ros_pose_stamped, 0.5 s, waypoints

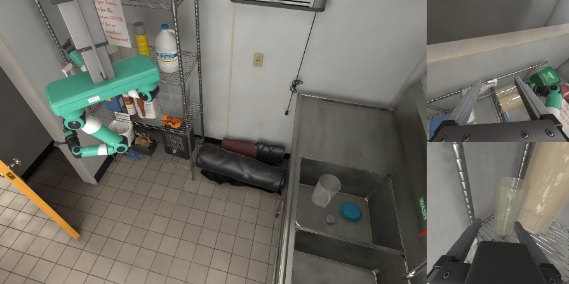R 585 40 1347, 90 -14 -40, -16 -99 0, 72. L 249 288 1111, 93 5 35, -35 -12 93, 71. Base. Camera -1179 110 2222, 54 -34 -77, -53 -85 0
right_pose: {position: {x: 0.5846, y: 0.0395, z: 1.3470}, orientation: {x: 0.834, y: -0.067, z: 0.546, w: 0.043}}
right_gripper: {position: 0.0724}
left_pose: {position: {x: 0.2494, y: 0.2884, z: 1.1114}, orientation: {x: 0.413, y: 0.391, z: 0.624, w: 0.536}}
left_gripper: {position: 0.0711}
base: {forward: 0.0000, left: 0.0000, turn_left: 0.000}

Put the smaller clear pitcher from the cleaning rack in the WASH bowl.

right_pose: {position: {x: 0.6184, y: 0.0108, z: 1.3248}, orientation: {x: 0.829, y: -0.120, z: 0.541, w: 0.078}}
right_gripper: {position: 0.0604}
